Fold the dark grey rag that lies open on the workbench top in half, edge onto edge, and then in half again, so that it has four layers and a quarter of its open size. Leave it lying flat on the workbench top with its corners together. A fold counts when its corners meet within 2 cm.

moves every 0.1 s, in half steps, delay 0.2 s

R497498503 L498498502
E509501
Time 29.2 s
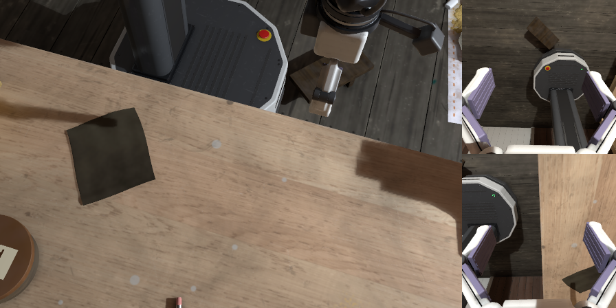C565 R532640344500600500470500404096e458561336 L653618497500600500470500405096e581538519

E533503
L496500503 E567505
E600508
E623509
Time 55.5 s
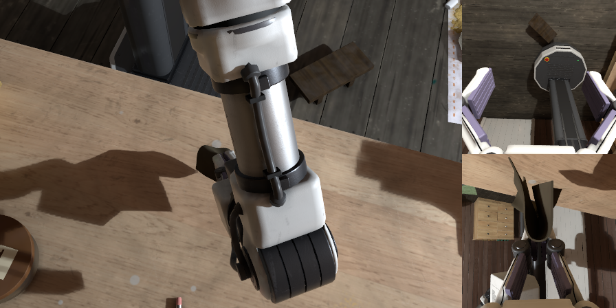C565 R499646315474567569407501464002e494555332 L653578497500600500470500405096e581498520

hold
R501496506497486497500
R502498507494472495500
R505500509491464492500
R504500508491464492500
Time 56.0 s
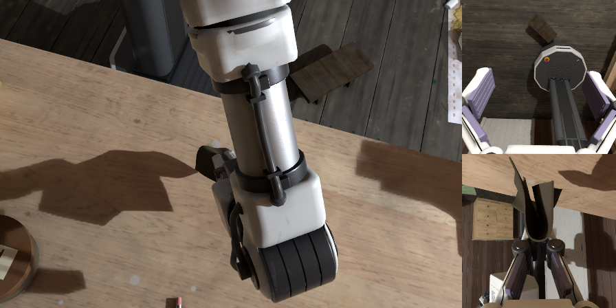C565 R498646316472568568408501462002e494554333 L653578496500600500470500405096e581498520

R504500508492462494500
R504500508492462494500
R505500507492464494500
R505500507491464492500
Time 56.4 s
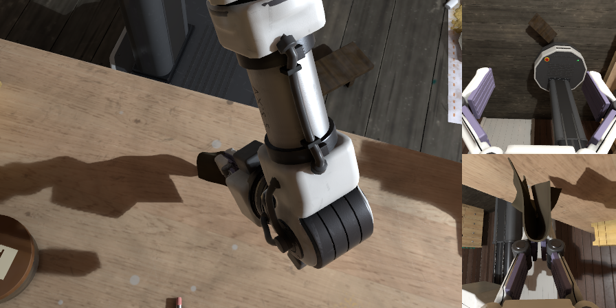C565 R500647316460573556420502440002e496548333 L653578497500600500470500405096e581498520

R505500507492464494500
R505498509492464494500
R507498508493462492500
R508500506492464491500
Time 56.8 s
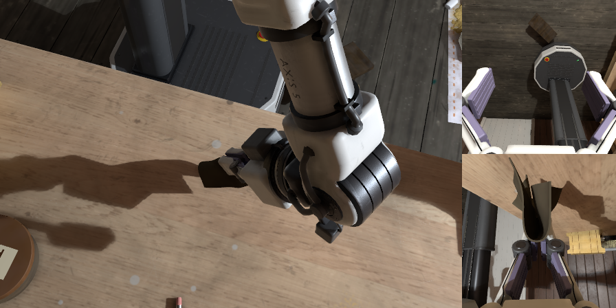C565 R501648317451577541438502422002e497543334 L653578496500600500470500405096e581498519

R515508504492472491500
R523516500493482489500
R530522498494486488500
R531524497496486486500
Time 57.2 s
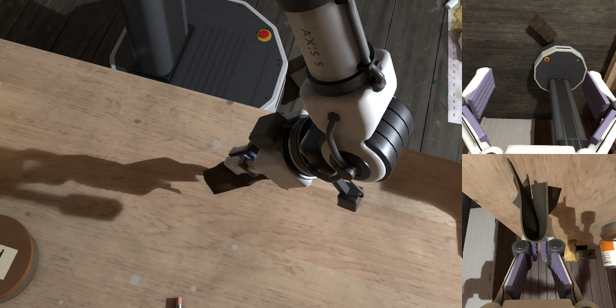C565 R503648318448582524458500409002e497539335 L653578497500600500470500405096e581498519

R528524497496486486500
R527520498496488486500
R524516499496492489500
R524512499498496490500
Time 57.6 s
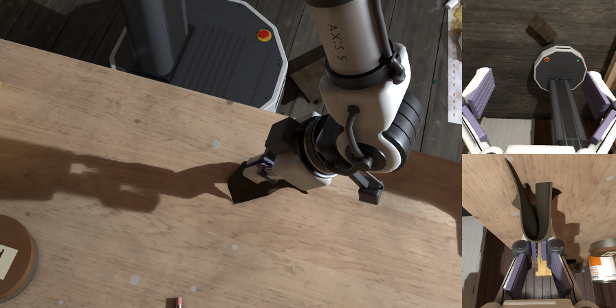C565 R509653317452586518466500406002e503540336 L653578496500600500470500405096e581498519

R524512496498500493500
R524512496498500493500
R522512495
R522512495498500493500
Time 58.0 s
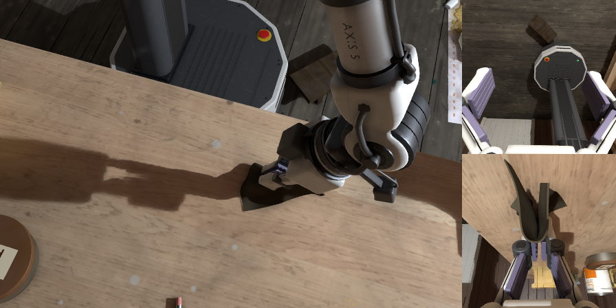C565 R515657316457589514470500405002e507541338 L653578497500600500470500405096e581498519

R522512495498500493500
R521512493
R519512495498500496500
R521512496498500493500
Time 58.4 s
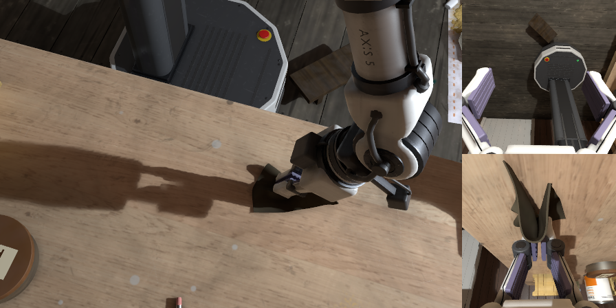C565 R519660314460591513470500405002e511544339 L653578497500600500470500405096e581498519

R522514498498500493500
R522512498
R514508498498500496500
hold
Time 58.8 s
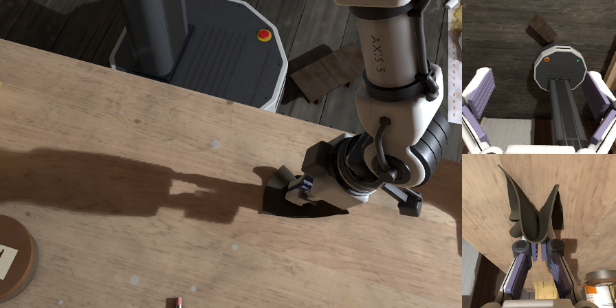C565 R523663313463592512470500405002e515548341 L653578497500600500470500405096e581498519

hold
hold
R497496503
hold
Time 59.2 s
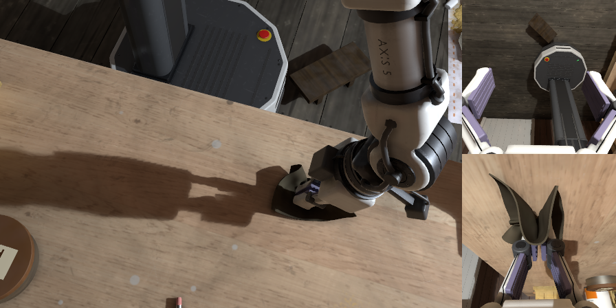C565 R526665312465593511470500405002e516549341 L653578497500600500470500405096e581498519

hold
R497498503
R497502503499498502500
R497504503
hold
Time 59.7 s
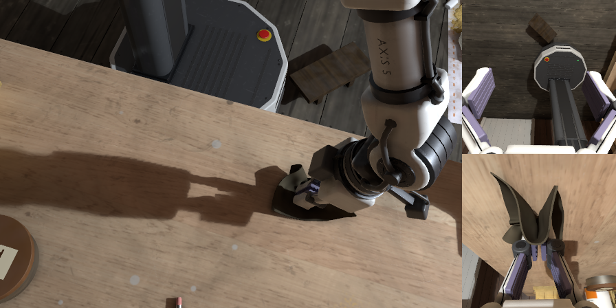C565 R526665312465593511470500405002e516549341 L653578497500600500470500405096e581498519

R497500503500500500514
R497500503500500500512
hold
R499496502
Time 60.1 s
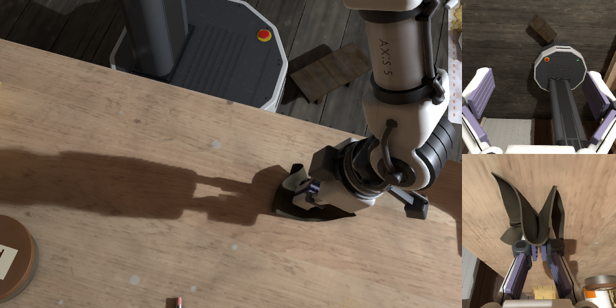C565 R526665312464593511470500404005e517550342 L653578497500600500470500405096e581498519

R499496502500500500510
hold
R499498504
hold
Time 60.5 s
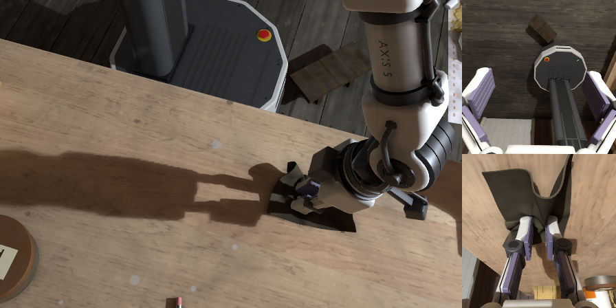C565 R526666312464593511470500404015e517550342 L653578497500600500470500405096e581498519

R497498503500500500510
R497500503
hold
hold
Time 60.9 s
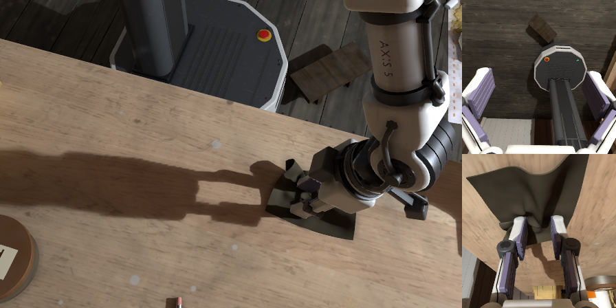C565 R526666312464593511471500404034e517550342 L653578497500600500470500405096e581498519

R497498503500500500510
hold
R497498503
R497498503
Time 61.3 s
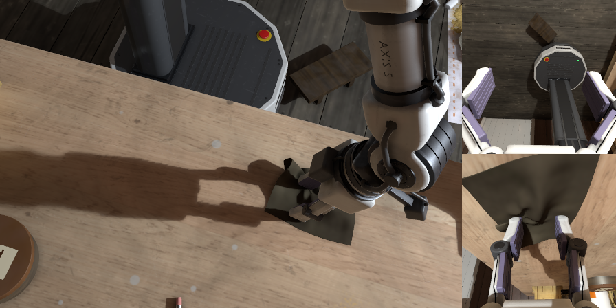C565 R526666312464593511471500404044e517551342 L653578497500600500470500405096e581498519

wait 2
R497492503498500499500
R497484503498500496500
R499478502498500493500
R497474503498500493512
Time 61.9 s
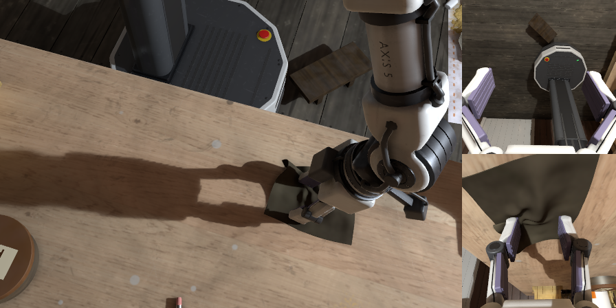C565 R526666312464593511471500404044e517550342 L653578497500600500470500405096e581498519

R496474502496500492500
R495472503496500489521
R492472504497500488500
R492472504497500488513
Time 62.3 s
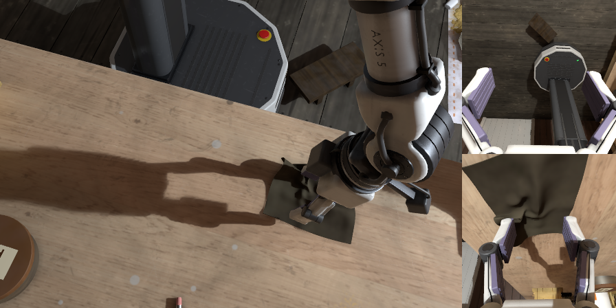C565 R526662312468594510471500404055e513544340 L653578497500600500470500405096e581498519

R492472504497500488500
R493474505496500489500
R496482505496500492500
hold
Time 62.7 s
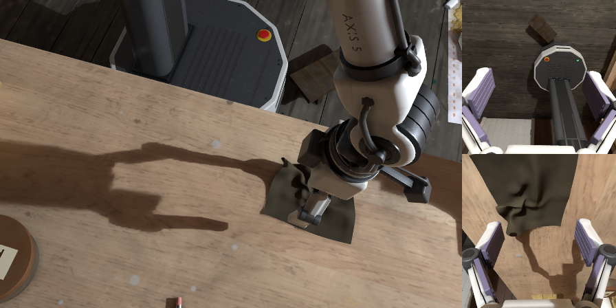C565 R525657312477597507471500404080e503538337 L653578497500600500470500405096e581498519

hold
hold
hold
R491504511499500494491
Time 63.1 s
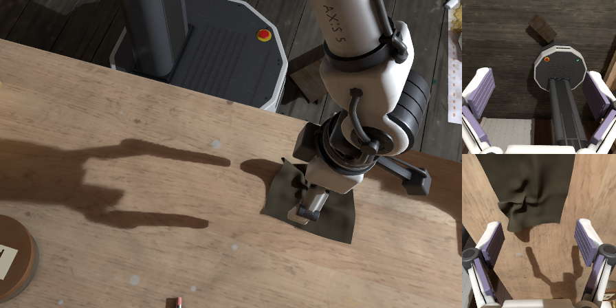C565 R525655312481598505471499404080e499536336 L653578497500600500470500405096e581498519

R488510518498500490483
R486514524496500486500
R486512524497500485491
R488512524497502485500
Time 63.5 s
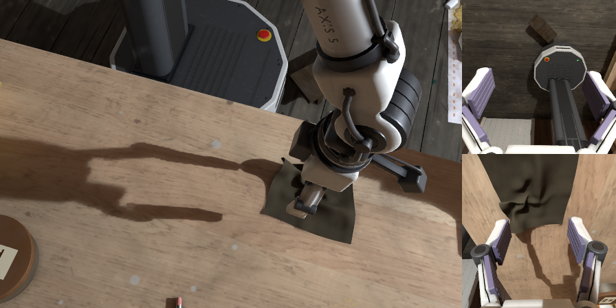C565 R524656314483598505471500404063e497536335 L653578497500600500470500405096e581498519

R488512524497502485492
R488512524496500486500
R487512526496500486500
R489510517498500490500
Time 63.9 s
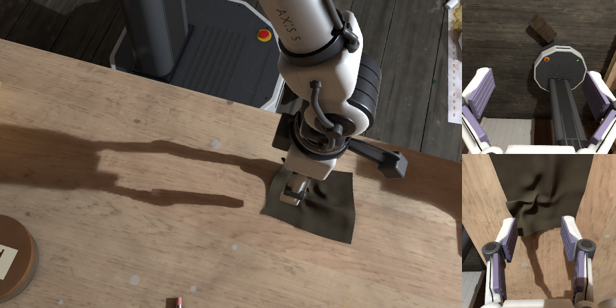C565 R522659318493600502470500405045e489537333 L653578497500600500470500405096e581498519

R492508507
R496508499
R497510497
R497510497
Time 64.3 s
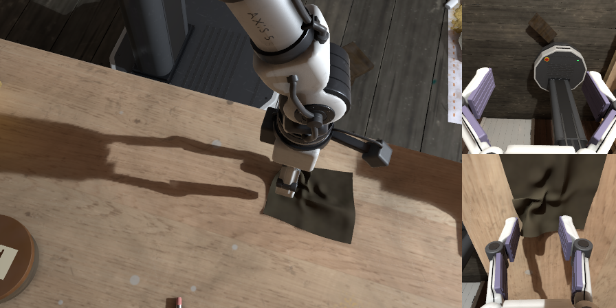C565 R521662320500600500470500405045e483539331 L653578497500600500470500405096e581498519

R497508497
R495508496
R494508498
hold
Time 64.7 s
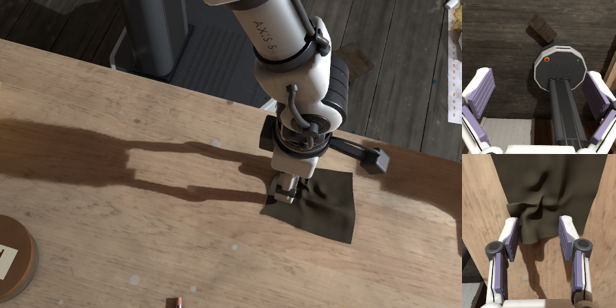C565 R521665319500600500470500405045e487540332 L653578496500600500470500405096e581498519

hold
R499496502
hold
R497496503
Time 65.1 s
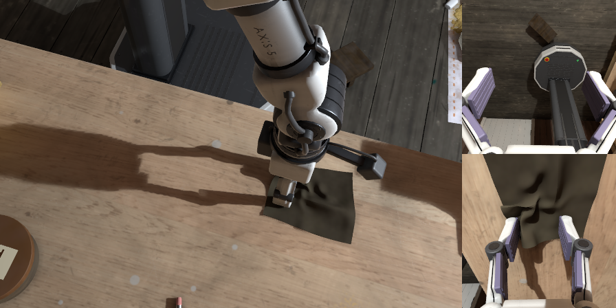C565 R520666318500600500470500405045e488541332 L653578496500600500470500405096e581498519

hold
R496498505
R497500503498500499500
R497502503
hold
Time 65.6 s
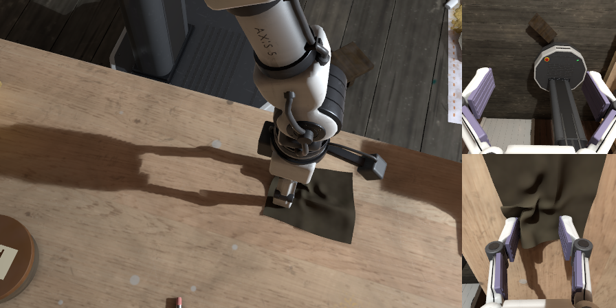C565 R520666318500600500470500405045e488541332 L653578497500600500470500405096e581498519

R497500503
R497500503500500500505
R498502506
R498502509500500500511
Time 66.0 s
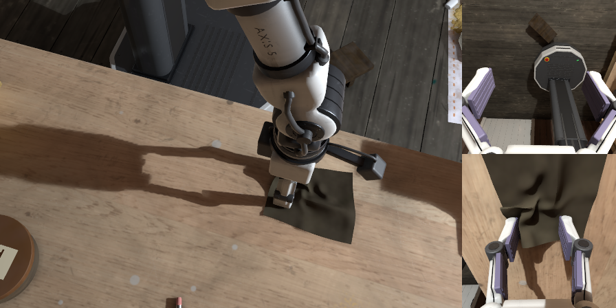C565 R520667318500600500470500405045e489541332 L653578497500600500470500405096e581498519

R498500512
R498500512498500499506
R500500513
R498500512500500500504
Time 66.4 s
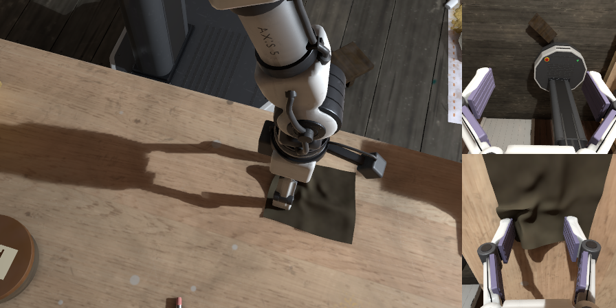C565 R521667319500600500470500405060e489541332 L653578497500600500470500405096e581498519

R500500510
R498498509500500500504
R498500509
R498500509
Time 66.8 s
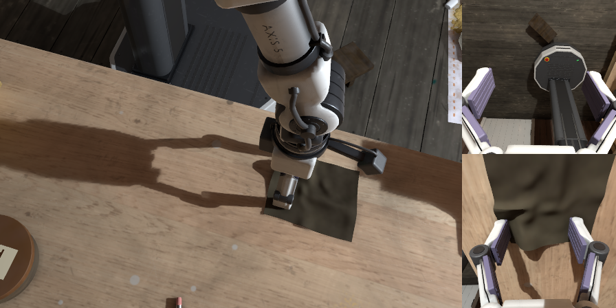C565 R521668320500600500470500405067e490541332 L653578497500600500470500405096e581498519

hold
hold
hold
R499500504500500500504
